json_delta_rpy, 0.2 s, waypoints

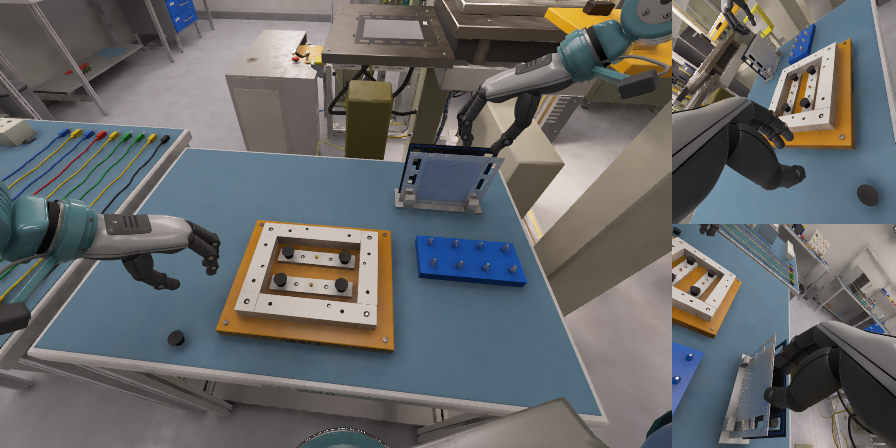R 500 -358 177, 2 3 -100, 66 75 4, 29, tips 15 25 124, 23 68 125, 6 69 125. L 415 138 89, 3 -4 -100, -35 94 -5, 36, tips 15 -21 124, 24 -72 126, 6 -72 125. Base. Head -14 50. Camera 164 -18 445, 63 -16 -76, -24 -97 0

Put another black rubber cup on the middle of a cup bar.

{"right": {"position": {"x": 50.7, "y": -32.3, "z": -6.0}, "rotation": {"roll": -0.5, "pitch": 0.1, "yaw": 3.0}, "thumb": {"thumb_x": 0.2, "thumb_y": -0.3, "thumb_z": 0.0}, "index": {"index_x": 0.0, "index_y": -0.5, "index_z": 0.0}, "middle": {"middle_x": 0.0, "middle_y": -0.3, "middle_z": 0.0}}, "left": {"position": {"x": 0.3, "y": -0.1, "z": -0.2}, "thumb": {"thumb_x": 0.0, "thumb_y": 0.2, "thumb_z": 0.0}, "index": {"index_x": 0.0, "index_y": -0.6, "index_z": 0.0}, "middle": {"middle_x": -0.1, "middle_y": 0.8, "middle_z": -0.1}}, "base": {"forward": 0.0, "left": 0.1, "turn_left": 0.0}}
